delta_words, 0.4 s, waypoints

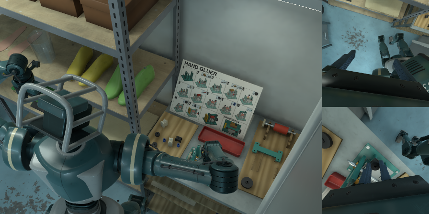R 180 1332 672, 0 100 0, -90 0 -44, 23. L -515 989 810, 0 100 0, 88 0 -47, 110. Base. Camera 1421, -2 79 62, 100 2 0

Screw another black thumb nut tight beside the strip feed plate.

R near 1 cw 26 close 10 L right 0 tipaway 0 B500500500
